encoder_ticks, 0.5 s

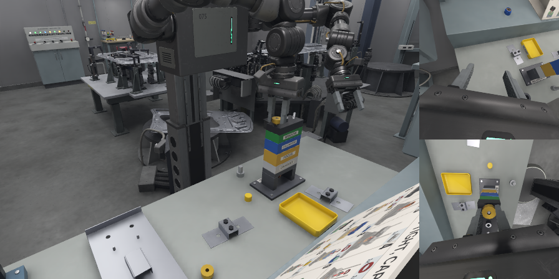R joints 108 11 -112 95 -70 16 70, 531 -114 252, 0 0 -100, -98 -22 0, 27. L joints 94 55 -117 117 -24 -27 -73, 581 235 218, 62 -36 -70, -50 -86 0, 66. Torso joints 893. Base. Camera 953 -681 528, -71 54 -45, 61 79 -2
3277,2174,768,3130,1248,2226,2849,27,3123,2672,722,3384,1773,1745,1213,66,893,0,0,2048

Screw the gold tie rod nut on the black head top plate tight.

3271,2177,780,3127,1235,2223,3623,16,3123,2672,722,3384,1772,1745,1213,66,893,0,0,2048
